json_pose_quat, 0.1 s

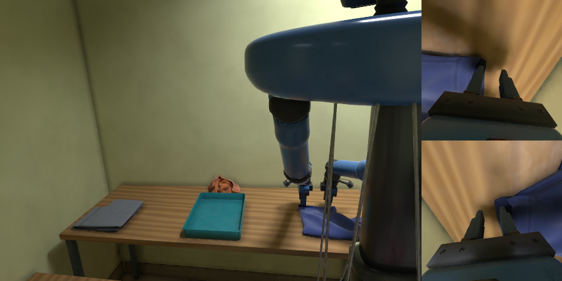R 654 -29 40, 26 4 -96, -96 1 -26, 36. L 652 97 41, 26 -3 -96, 97 1 26, 36. Base. Camera -698 281 746, 94 21 -25, 20 -98 -7
{"right": {"position": [0.654, -0.029, 0.040], "rotation": [0.107, -0.700, 0.701, -0.081], "gripper": 0.036}, "left": {"position": [0.652, 0.097, 0.041], "rotation": [0.103, 0.699, 0.703, 0.083], "gripper": 0.036}, "base": [0.000, 0.000, 0.000]}

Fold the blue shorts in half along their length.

{"right": {"position": [0.664, -0.030, 0.051], "rotation": [0.140, -0.696, 0.695, -0.112]}, "left": {"position": [0.663, 0.094, 0.051], "rotation": [0.135, 0.694, 0.698, 0.116]}}
